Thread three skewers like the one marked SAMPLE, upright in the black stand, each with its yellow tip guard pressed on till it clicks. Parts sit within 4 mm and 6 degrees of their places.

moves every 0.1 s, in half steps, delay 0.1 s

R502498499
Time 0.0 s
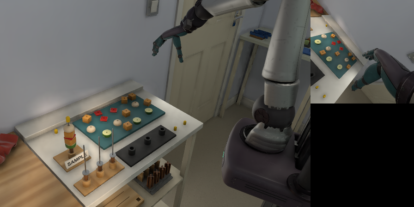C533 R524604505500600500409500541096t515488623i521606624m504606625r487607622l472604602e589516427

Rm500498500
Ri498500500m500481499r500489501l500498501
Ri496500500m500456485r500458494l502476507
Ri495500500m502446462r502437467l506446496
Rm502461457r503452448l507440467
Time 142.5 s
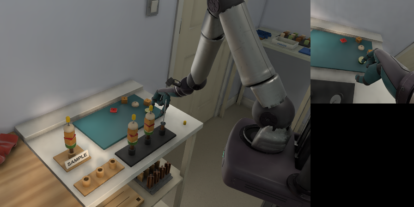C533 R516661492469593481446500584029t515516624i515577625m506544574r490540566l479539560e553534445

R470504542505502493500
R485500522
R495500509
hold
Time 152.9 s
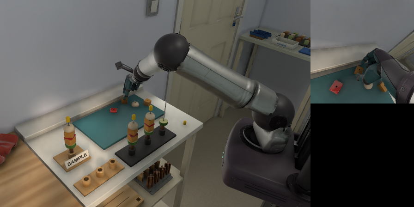C533 R480661518469595497489500599023t515521624i515573625m506543574r490540566l479539559e519565420

R505530503
R504534502t500504500i500495500
R504530502
R503524500i500495500
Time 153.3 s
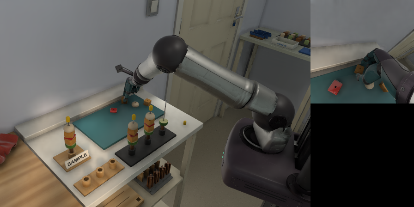C533 R481665518470595497490500599022t515521624i515572625m506543574r490540566l479539559e518567421

Rt500503500i500495500
Rt500503500i500495500
Rt500503500i500495500
Rt500501500i500498499
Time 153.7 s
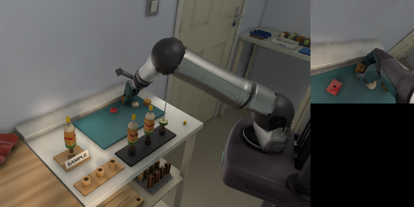C533 R481668518470595497490500599015t515525624i515566626m506543574r490540566l479539559e517569422

Rt500505499i501494498m500500499r500500499l500500499
Rt501509498i502490497m500500497r500500497l501500497
R502492499t501511497i502489497
R502484499m500500497r500500497l501501497
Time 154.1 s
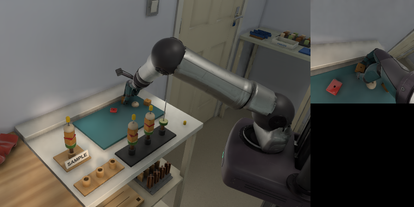C533 R481668518470595497490500599013t515526624i516565625m506544572r490540564l479539557e517569422

R503472500m500500497r500500497
R506462498m500500497r500500497l500500498
R517450486m500500497r500500497l500500498
R533440468498496501500
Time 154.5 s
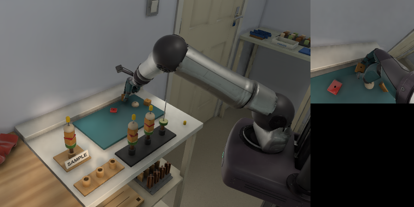C533 R481663518470595497490500599013t516526624i516565625m506544568r490540560l479540555e518566421

R555434451498494501500m500500497r500501497l500501498
R568428438500492500500e548418451
R578426428500490500500m500500497l500501498e556416442
R583426421500488500500m500501498r499501499e567414439
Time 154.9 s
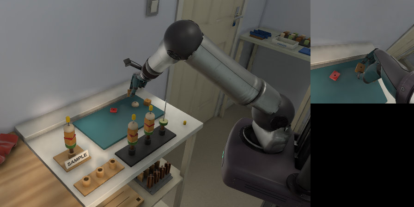C533 R490652510469595496487500599013t516526624i516565625m507544565r490541557l479541552e524554416

R586428418500488500500e581412441
R589430416500488500500e593410443
R588432414499488498500r500501499l500501500e610410445
R589434413499488498500e628408452
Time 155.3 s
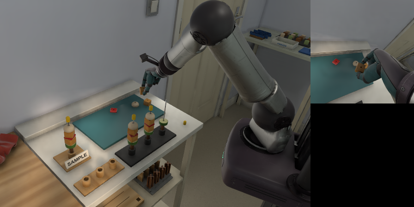C533 R504639495469595495480499598013t516526624i516565625m506545563r490542557l478541551e537539405

R588438414499488498500e650412460
R586442416499488498500e666420467
R576454422497490500500e646444462
R565466430497492500500e598480437
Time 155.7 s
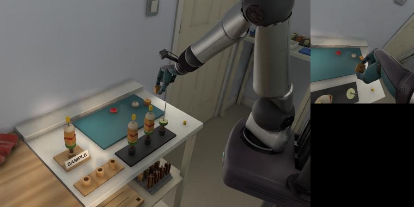C533 R519628480470595493473499596013t516526624i516565625m506545563r490543556l478542551e562523397

R547478444e548506426
R533484458500496500500e523516430
R520490477e511512456
Re504506479
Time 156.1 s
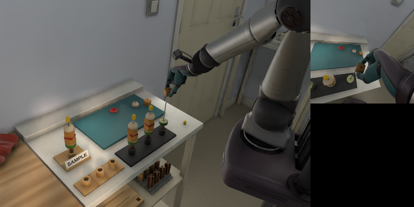C533 R527624471470595491470500596013t516526624i516565625m506545563r490543556l478542551e575522386

R504498499
hold
hold
R495500494
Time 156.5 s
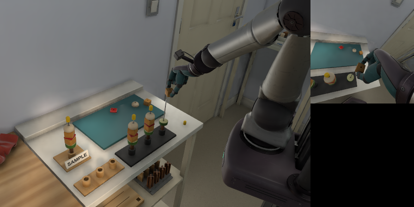C533 R527624470470595491470500595013t516526624i516565625m506545563r490543556l478542551e576522383

R492500486
R487502480
R489506480
R492510486e504500499
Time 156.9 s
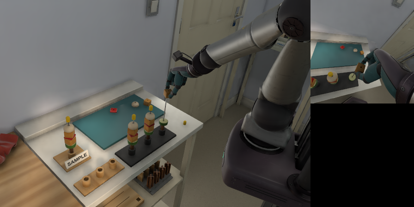C533 R525624468470595491470500595013t516526624i516565625m506545563r490543556l478542551e575524380

R497514493e510490515
R499518498e514480537
R501524502e514476550
R501536502e492484547
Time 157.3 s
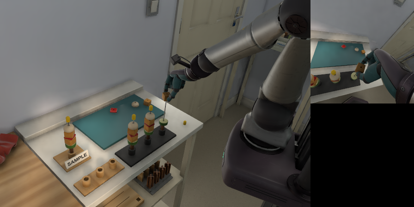C533 R524627466470595491470500595013t516526624i516565625m506545563r490543556l478542551e576523382

R503548500
R503566500
R501578502
R501582502t502510498
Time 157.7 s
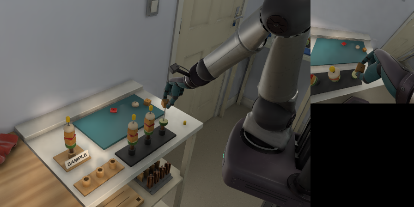C533 R524636466471595491470500595013t516526624i516565625m506545563r490543556l478542551e568524385

R502574503e369602477
R504560502
R504544502t501509498i501492498
R504530502t500503499i500497499
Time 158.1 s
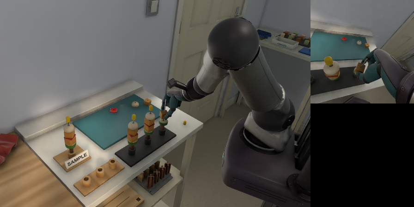C533 R524648466471595491470500595013t516526624i516565625m506545563r490543556l478542551e544541380

R504518502t500499500i500501500
Rt500497500i500503500
Rt500495500i500505500
hold
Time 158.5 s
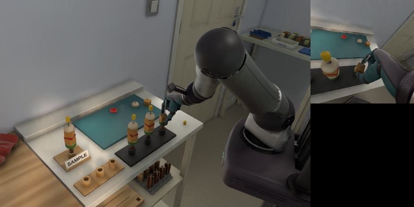C533 R524652466470595491470500595017t516524624i516567625m506545563r490543556l478542551e538547380

Rt500498500i500504500m500499504r500500503l501498502
Rt499499500m500500506r500499504l500499503
R504498502i500502500m500500506r500497504l501498505
R515492503m500500506r500498505l500499504
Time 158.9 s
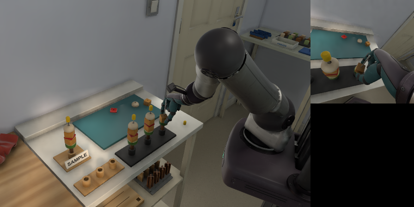C533 R524652466470595491470500595022t516521624i516572625m506544568r490542559l478541554e538547380

R528482506m500499505r500499505
R535474515500502500500r500501503l500500502
R534468529r500500502e518468529
R518470545500506500500r500500502l500500502e512472537
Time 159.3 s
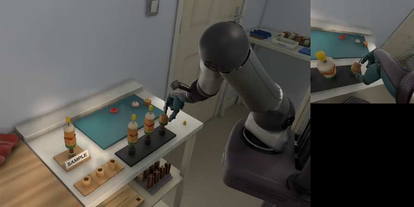C533 R528649468470595491470500596023t515521624i515573625m506543574r490540565l478540558e540544382

R498474558500506500500e502476544
R470482565500510500500l501500501e491488543
R446494567500510500500e481502541
R420508564500512500500e469516535
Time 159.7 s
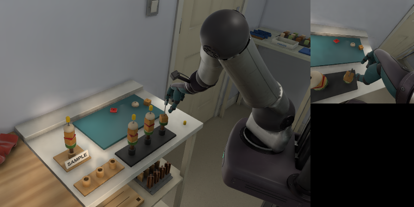C533 R527645477470595492475500597023t515521624i515573625m506543574r490540566l479540559e541540389

R404520559500514500500e463526534
R390528555500516500500e459530535
R383534550501516502500
R380540545501516502500
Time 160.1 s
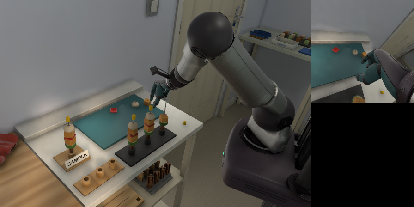C533 R507649489470595495484500599023t515521624i515573625m506543574r490540566l479540559e533544397

R382544538500516500500e479512573
R401536530500512500500e494498582
R426530523500510500500e515476606
R444516517501506502500e535464621
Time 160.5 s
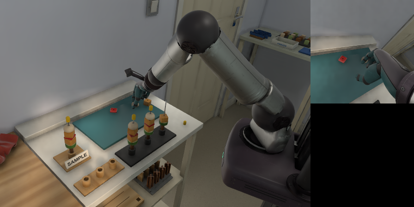C533 R491656494470595497491501600023t515521624i515573625m506543574r490540566l479540559e531546407

R450510514502506503500e537470617
R452510513501504502500e524490594
R442518513500506500500
R431526517500508500500
